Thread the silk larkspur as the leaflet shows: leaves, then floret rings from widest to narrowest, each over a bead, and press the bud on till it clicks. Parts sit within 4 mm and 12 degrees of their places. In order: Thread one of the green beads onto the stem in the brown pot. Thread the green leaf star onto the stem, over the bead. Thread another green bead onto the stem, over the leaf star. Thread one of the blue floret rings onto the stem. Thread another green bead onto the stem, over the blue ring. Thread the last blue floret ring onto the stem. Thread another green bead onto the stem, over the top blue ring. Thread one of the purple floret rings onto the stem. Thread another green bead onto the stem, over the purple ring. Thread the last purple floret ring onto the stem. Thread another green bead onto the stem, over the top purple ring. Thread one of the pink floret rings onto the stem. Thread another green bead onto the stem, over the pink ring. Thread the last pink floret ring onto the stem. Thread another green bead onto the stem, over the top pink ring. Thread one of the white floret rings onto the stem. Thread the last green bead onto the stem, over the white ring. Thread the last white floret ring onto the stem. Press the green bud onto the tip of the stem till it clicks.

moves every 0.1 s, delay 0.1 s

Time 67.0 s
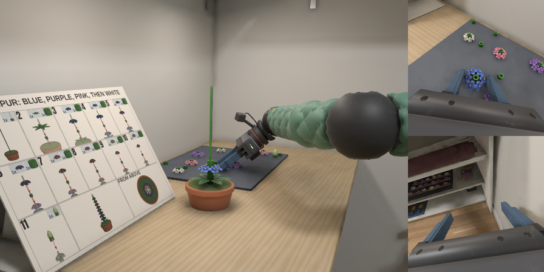C510 R670630556426554540547500588110e818628474 L509575534423564503504500600051e565523408

L501477500
L502463496e499481496
L503455490
L505453479
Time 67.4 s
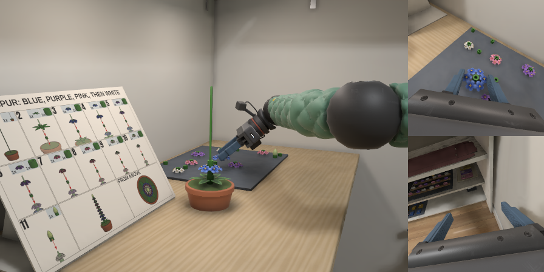C510 R670630556426554540547500588110e818628474 L509564532423564503504500600051e565518407

L508457470500501499500
L508461463
L509464459500501500500
L510466458
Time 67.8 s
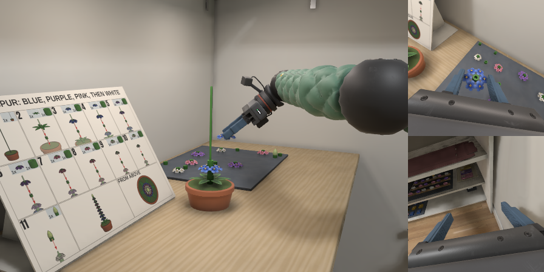C510 R670630556426554540547500588110e819628474 L512547519424564504505500600051e565509394

L510467458500501500500
L510467458e508485459
L510466457499501500500
L511466457
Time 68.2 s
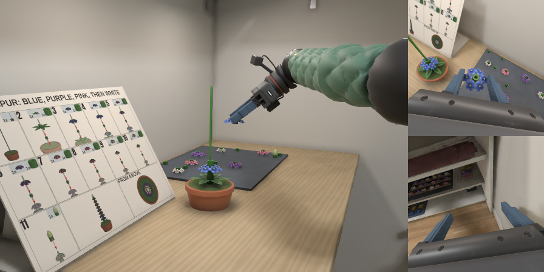C510 R670630556426554540547500588110e819628474 L516533501423564505506499600051e568503375

L510467458500501499500
L510467458
L509467458500501500500
L507466458
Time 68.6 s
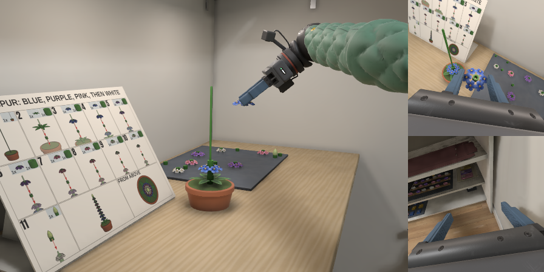C510 R670630556426554540547500588110e818629475 L521520482424564507508500600051e574499357

L503466458
L493469463500501500500e515494469
L483476471e512494477
L480485484
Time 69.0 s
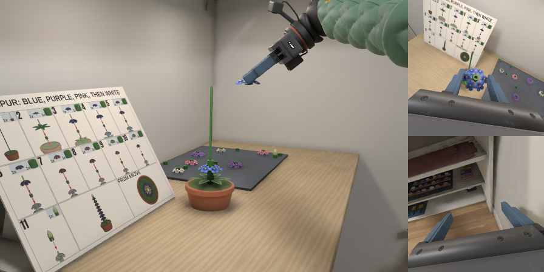C510 R670630556426554540547500588110e818628475 L519507465424564508510500600051e581496341

L482494496
L489498501
hold
hold
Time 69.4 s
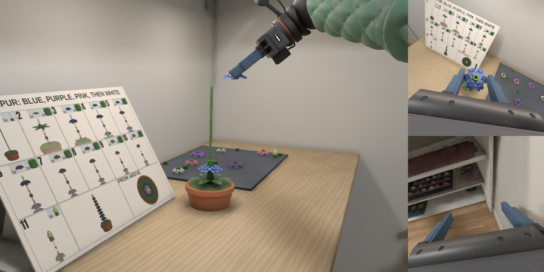C510 R670630556426554540547500588110e818628475 L512505463424564507510500600051e582495339

hold
hold
hold
L501499502
hold
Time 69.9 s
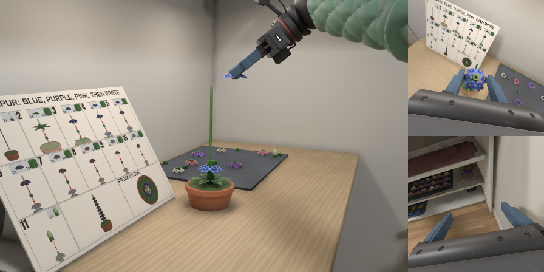C510 R670630556426554540547500588110e818628475 L513505463424564508510500600051e582495339

hold
hold
L495498501
L487498502
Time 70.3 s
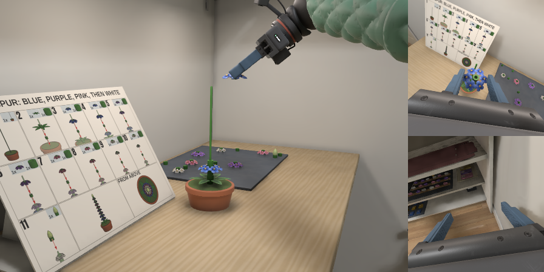C510 R670630556426554540547500588110e818628475 L512505463424564508510500600051e582495339

L480499503
L477499503
L479500502
L486501502
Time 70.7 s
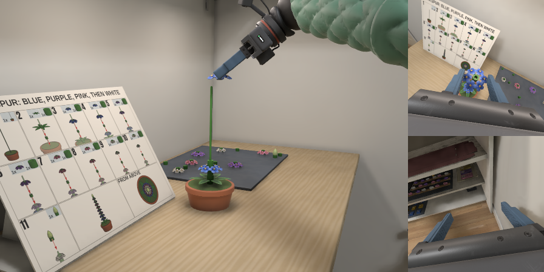C510 R670630556426554540547500588110e818628475 L503505464424565507509500600051e580495342

L494504502
L499506501
L501507500
L501508500
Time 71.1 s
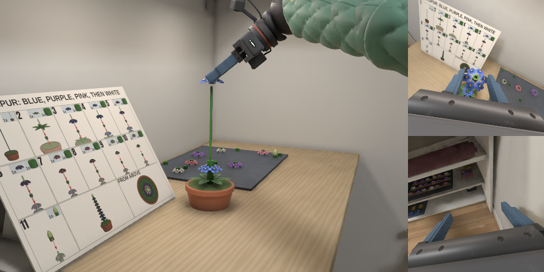C510 R670630556426554540547500588110e818628475 L500508464424564508510500600051e580496343

L501513501
L502518501
L502526500
L502533500e500510498
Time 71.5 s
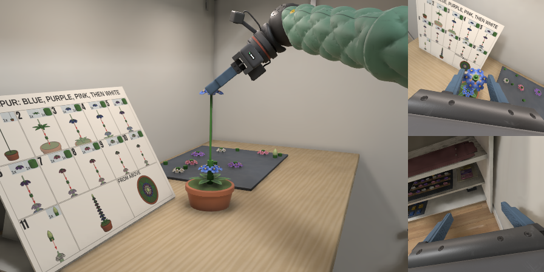C510 R670630556426554540547500588110e818628475 L500515464424564508509500600051e580499342

L501536500
L501536501
L501538500
L502537500
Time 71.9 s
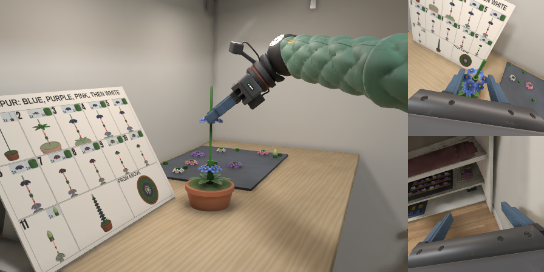C510 R670630556426554540547500588110e819628475 L500531464424564507509500600051e580504341

L502535500
L502534501
L501526501
L501518500e498506502
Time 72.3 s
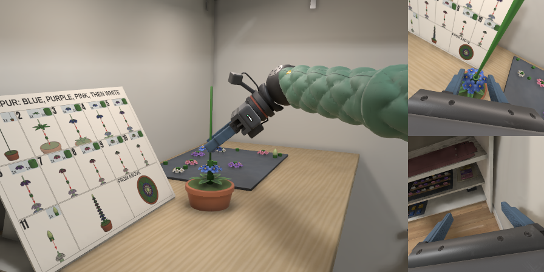C510 R670630556426554540547500588110e819628475 L500547464424564507509500600051e580510341

L502509500e498502502
L502502500500500500518e499501502
hold
hold
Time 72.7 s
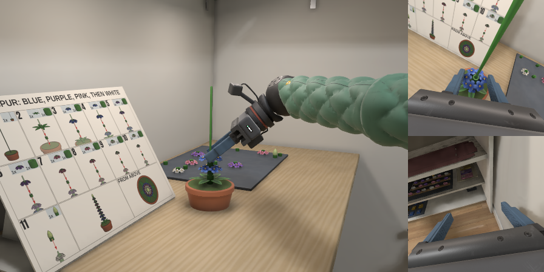C510 R670630556426554540547500588110e819628475 L500551464424564507509500600052e580512341

L501498501
hold
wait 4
L501498499
hold
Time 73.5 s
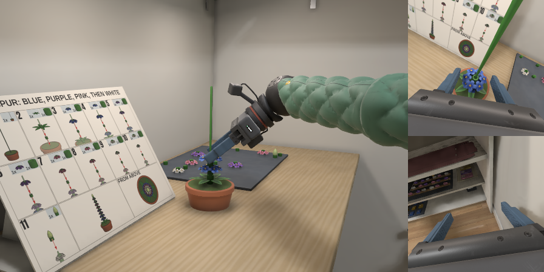C510 R670630556426554540547500588110e819628475 L500551464424564507509500600069e580512341

hold
hold
L511498499
L523498499
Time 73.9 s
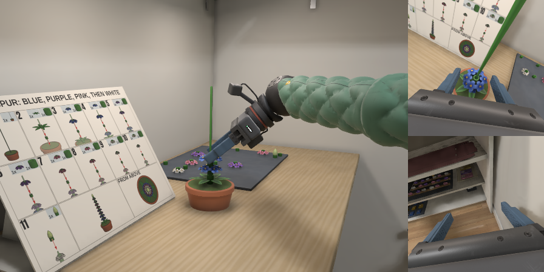C510 R670630556426554540547500588110e819628475 L500551464424564507509500600069e580512340

L534498504
L539498513500501500500
L534500528499502500500
L524501538499502500500e485500529
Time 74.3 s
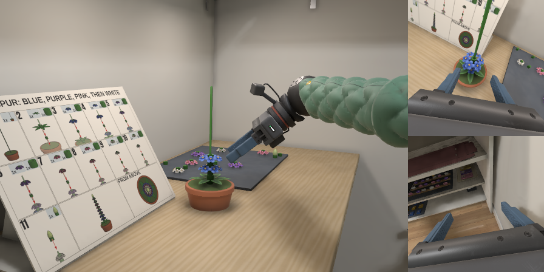C510 R670630556426554540547500588110e819628475 L514551467424564508510500599069e581512339

L513501536500502500500e487498531
L503499528500501500460
L489500522500501500460
L476501523500502500466
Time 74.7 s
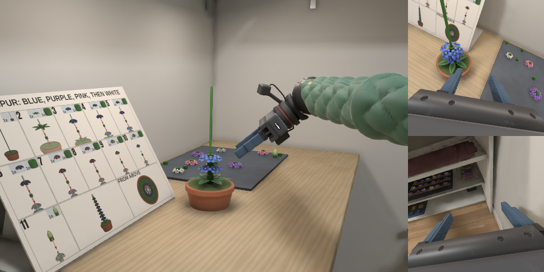C510 R670630556426554540547500588110e818628475 L517552481424564509512500599051e575512350

L466503528500503500500
L461503531500503500500
L458502533500503500500
L458501532500503501500e490500537
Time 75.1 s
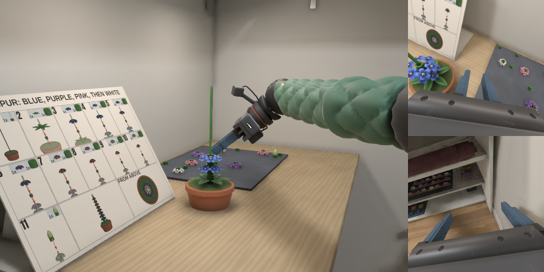C510 R670630556426554540547500588110e818628474 L502554493425565512516500599027e571513362

L457501533501503501500
L457501533501503501500
L458502532500503501500
L458502531500503501500
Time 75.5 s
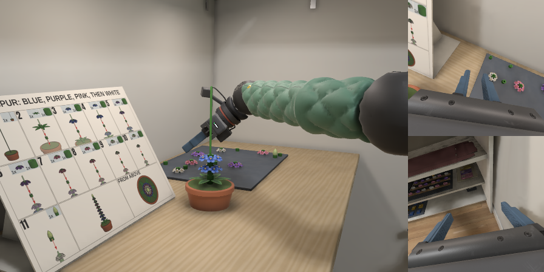C510 R670630556426554540547500588110e818628474 L483556507425565515520500598027e567513378

L459503531500503501500
L458506532500503501500e497507550
L461510530501503500500e498507550
Re497503501 L467513525
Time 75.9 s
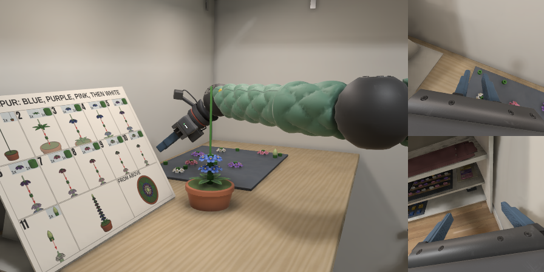C510 R670630556426554540547500588110e819628474 L465559520426565518524501597027e565515397

L478515517500501501500
L489512509
L497508502
L500501501
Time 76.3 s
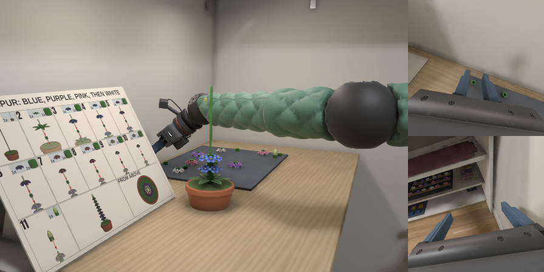C510 R670630556426554540547500588110e819628474 L456566526426565519526500597027e565518410

hold
hold
L501507500
L501516500
L501520500
